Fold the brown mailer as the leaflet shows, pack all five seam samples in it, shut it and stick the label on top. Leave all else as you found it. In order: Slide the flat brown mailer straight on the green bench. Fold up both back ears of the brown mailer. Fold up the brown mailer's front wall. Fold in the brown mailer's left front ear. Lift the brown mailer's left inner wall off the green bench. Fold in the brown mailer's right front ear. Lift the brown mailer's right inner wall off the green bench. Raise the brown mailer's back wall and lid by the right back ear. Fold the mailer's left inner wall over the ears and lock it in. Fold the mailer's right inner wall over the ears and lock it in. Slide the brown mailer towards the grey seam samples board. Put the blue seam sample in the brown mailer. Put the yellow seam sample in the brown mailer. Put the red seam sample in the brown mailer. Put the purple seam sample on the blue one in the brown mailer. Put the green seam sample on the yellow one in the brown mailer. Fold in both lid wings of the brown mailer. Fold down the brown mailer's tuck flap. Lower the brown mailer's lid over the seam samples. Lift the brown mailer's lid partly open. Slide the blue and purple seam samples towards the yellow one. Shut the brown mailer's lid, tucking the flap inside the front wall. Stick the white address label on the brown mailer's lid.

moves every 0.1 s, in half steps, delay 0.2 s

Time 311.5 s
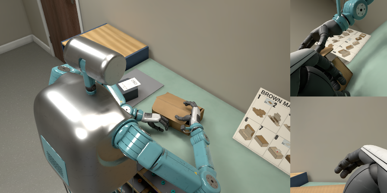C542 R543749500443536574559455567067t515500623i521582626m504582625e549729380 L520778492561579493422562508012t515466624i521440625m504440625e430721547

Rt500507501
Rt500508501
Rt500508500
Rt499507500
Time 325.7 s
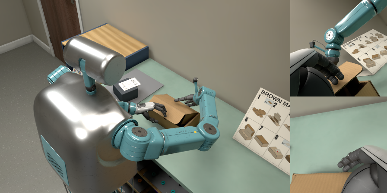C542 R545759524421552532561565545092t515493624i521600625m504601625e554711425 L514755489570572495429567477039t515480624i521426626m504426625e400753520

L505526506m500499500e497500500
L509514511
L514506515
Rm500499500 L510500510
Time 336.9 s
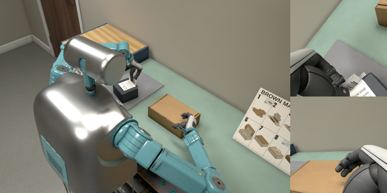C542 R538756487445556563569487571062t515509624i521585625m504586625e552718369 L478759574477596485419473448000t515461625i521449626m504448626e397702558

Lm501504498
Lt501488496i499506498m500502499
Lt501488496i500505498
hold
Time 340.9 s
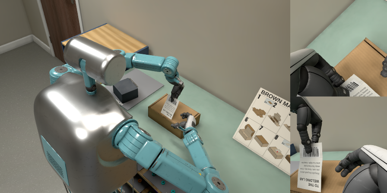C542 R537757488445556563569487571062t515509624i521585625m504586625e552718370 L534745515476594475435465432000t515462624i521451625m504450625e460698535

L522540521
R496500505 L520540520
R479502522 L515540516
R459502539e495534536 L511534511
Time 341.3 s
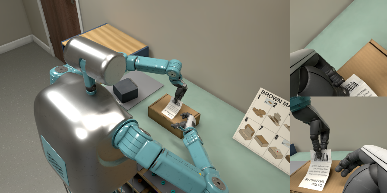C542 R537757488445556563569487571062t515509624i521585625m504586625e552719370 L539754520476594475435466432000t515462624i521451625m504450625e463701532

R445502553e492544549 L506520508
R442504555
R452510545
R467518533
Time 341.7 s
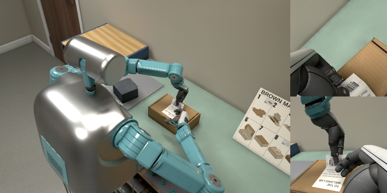C542 R526757498445556562569488571062t515509624i521585625m504586625e550728380 L540758522476594475435466432000t515461624i521451625m504450625e463703530

R483526518
R494530505
R499520498
R500512497500500500500
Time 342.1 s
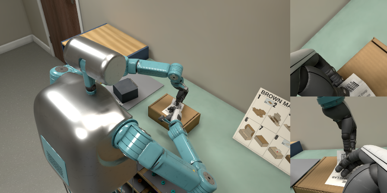C542 R522762503445555563569487571062t515509624i521585625m505586625e547734384 L540758522476594476435466432000t515461624i521451625m504450625e463703530

R500510500
hold
Rm498499501 Lt502491497i500504498m500502499
Rm497499501 Lt501497499i500501500m500501500
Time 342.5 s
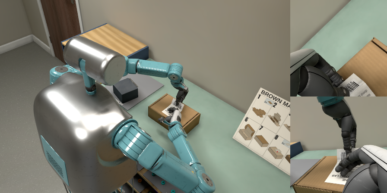C542 R522762503446555563569486571062t515509624i521585625m506586625e546735384 L540758522476594476435466432000t515461624i521451625m504450625e463703530

Lt500501500i500499500m500499500
Lt500502500m500499500
Rm497499501 L501500502t500502500i500498500m500498499
Lt500503500i500497500m500498500
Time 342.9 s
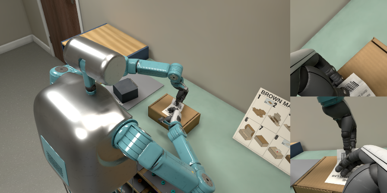C542 R522762503446555564569485571062t515509624i521585625m505586625e546735384 L540758522476594476435466432000t515463624i521450625m504448626e463703530

Rm497499501 Lt500505500i500491501m500493500
Rm496499501 Lt500510500i500483500m500489500
Lt500507500i500482499m500490500
Lt500503500
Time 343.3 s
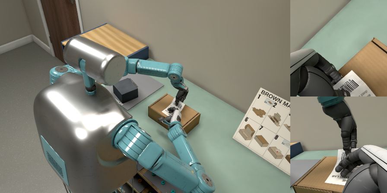C542 R522762503446555564569485571062t515509624i521585625m504585625e546735384 L540758522476594476435466432011t515468624i521442626m504442625e463703530

Li500499500
Li500504501
Li500505501
Rm498499500 Li500503500
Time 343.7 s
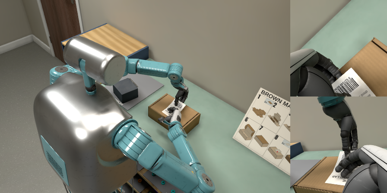C542 R522762503446555564569485571062t515509624i521585625m504585626e546735384 L540758522477594476435466432022t515471624i521432625m504436625e463703530

hold
hold
L501500502
hold
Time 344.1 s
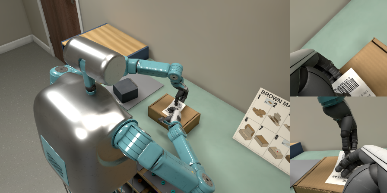C542 R522762503446555564569485571062t515509624i521585625m504585625e546735384 L540758522476594476435466432020t515471624i521435625m504436625e463703530

L503500500
hold
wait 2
L505502506t500506500i500494500m500494500
L511502511t500511500i500489500m500489500
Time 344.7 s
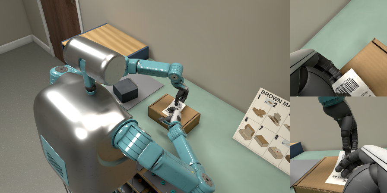C542 R522762503446555564569485571062t515509624i521585625m504585625e546735384 L541758522477594476435466432020t515471624i521435625m504436625e463703530

L513500513t500516500i500484500m500484500
L513500513t500516500i500484500m500484500
L512500516502500499500
L515498516505500496500e505488496
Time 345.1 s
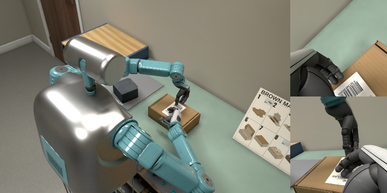C542 R522762503446555564569485571062t515509624i521585625m504585625e546735384 L543758524476594476435466432051t515486625i521420625m504420626e465702528

Rm498499500 L515496519505500494500e503488500
L513494520507500492500
L500484526510500490500
Rm499499501 L486474531513500487500
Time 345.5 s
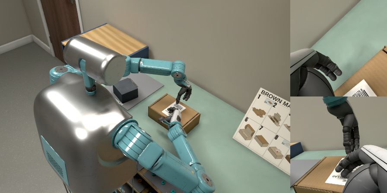C542 R522762503446555564569485571062t515509624i521585625m504585625e546735384 L546757528480596479433471431062t515492625i521415625m504415625e466700528

L475474530507500482500
L469482522500500477500
L467492510492498473500
L469500499485498471500
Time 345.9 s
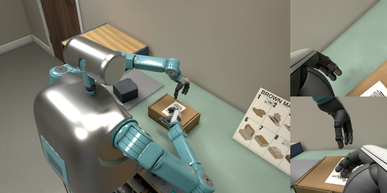C542 R522762503446555564569485571062t515509624i521585625m505585625e546735384 L542752534493599484431484430062t515492625i521415625m504415625e456700539

Rm498499500 L469504496481500469500
L469506496481500469500e423528537
Rm497499500 L469506496483498468500
L471506495483498468500
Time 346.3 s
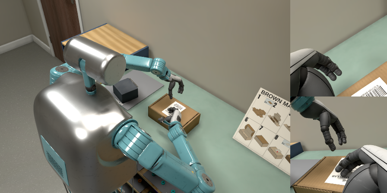C542 R522762503446555564569485571062t515509624i521585625m505585625e546735384 L536752533516595473428492431062t515492625i521415625m504415625e439707549

L471508495481500469500
L469508496482500471500
L469508496484500469500
L471508495483500468500
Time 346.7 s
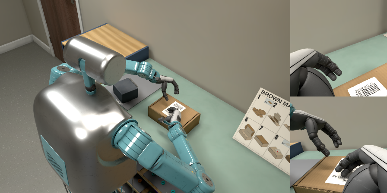C542 R522762503446555564569485571062t515509624i521585625m504586625e546735384 L530753531537585462428500431062t515492625i521415625m504415625e423714552

L471508495483498468500
L471508495483498468500
Rm498498501 L471508495483500468500
L474508495482500471500
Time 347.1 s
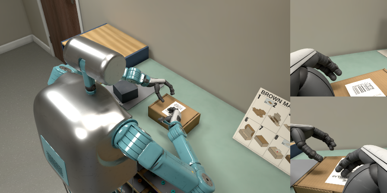C542 R522762503446555564569485571062t515509624i521585625m504586625e546735384 L524754530556568453430509430062t515492625i521414625m504415625e408723550

L485506497488500481500
hold
hold
hold
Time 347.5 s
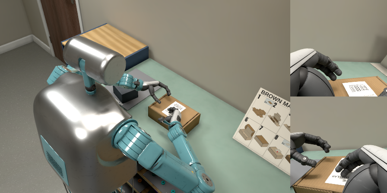C542 R522762503446555564569485571062t515509624i521585625m504585626e546735384 L521754529565555447431513429062t515492625i521414625m504415625e401729547

L500502500
hold
R503500500
R507482502m498499500 L503502498
R527476512 L513506487
R557484524m500501500 L528514474e529522488
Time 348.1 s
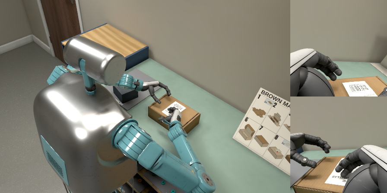C542 R522760503446555563569486571061t515509624i521585625m503584626e547733384 L521755529564555447431513429062t515492625i521414625m504415625e401729547

R574500534m502501500 L534520466e537528482
R575506535 L534522466e536530477
R554512524 L525526473e526526478
R526524510 L510532487e511520481
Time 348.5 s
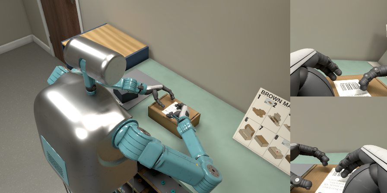C542 R536759509445555563569487572061t515509624i521585625m504585626e554726391 L528758522564555447431513429062t515492625i521414625m504415625e408734543

R507526502 L502526496e501514489
Le498508494
R501502502 L501502502
R504486505t496499500 L506486505t496501500
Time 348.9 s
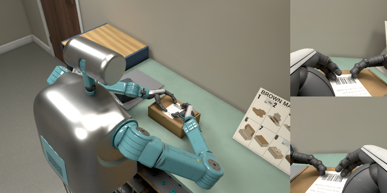C542 R539762511445555563569487572061t518509624i521585625m505585626e554725393 L529762520565555447431513429061t518491625i521414625m505414625e409737541

R514482515t496499500 L515480516
R524490527t498500500 L526488528
R525506526t500501500 L525508526t501500500
R515522513t501500500 L514522515t501500500
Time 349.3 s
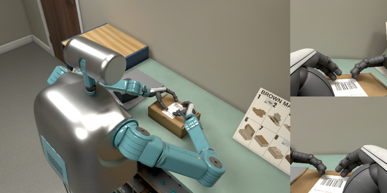C542 R542760514445555563569487571062t514508624i521585625m504585626e556722396 L532760523564555447431513429062t514492625i521414625m504414625e412734543

R502522503 L502522503
R499516498 L499514498
Rt497499500 Lt497500500
Rt496499500 Lt496501500
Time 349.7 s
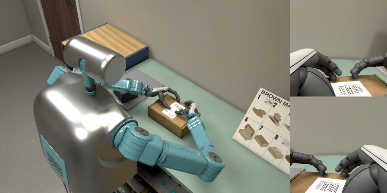C542 R544762516445555563569487571061t518509624i521585625m505585626e556722398 L534762525565555447431513429062t518491625i521414625m504414625e414734542

Rt495499500 Lt495501500
Rt494499500
Rt493498500m499500500 Lt494501499m499501500
R500496500 L500494500t493501499
R500468500t492498499m499500499 L500468500e500482513
R512450483502498499500t493498499 L484448512503500498500t494501500e484468525
R531450455505496496500t500500499 L455450530505502494500t501500500
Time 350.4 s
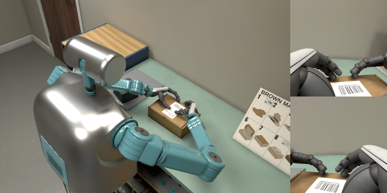C542 R544761516445555563569487571062t515508625i521585625m504585626e557720398 L534761525564555447431512429062t514492624i521414625m504415625e414733544

R551462432507496492500t503501500m500500501 L431464548507504492500t503500501m501500500
R561468422508494491500t504501501 L420470557508506491500
R563472418509494493500 L415472561508508491500t502500500
R565474417509494493500 L414472562508508491500
